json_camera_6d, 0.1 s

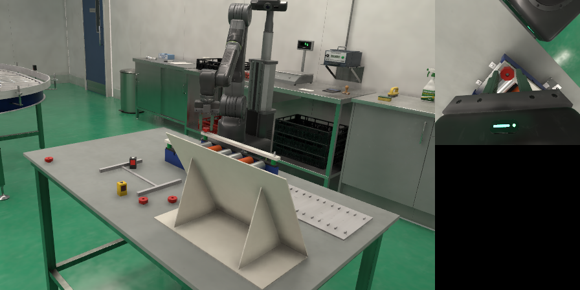R -52 -80 1676, -6 95 31, 100 5 2, 38. Base. Camera 569, 6 -95 -31
{"arm": {"position": [-0.052, -0.080, 1.676], "rotation": [0.002, -0.309, 0.951, 0.998, 0.054, 0.016], "gripper": 0.038}, "base": [0.000, 0.000, 0.000]}

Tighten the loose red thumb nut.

{"arm": {"position": [-0.052, -0.077, 1.678], "rotation": [-0.389, -0.306, 0.869, 0.920, -0.071, 0.386], "gripper": 0.044}, "base": [0.000, 0.000, 0.000]}
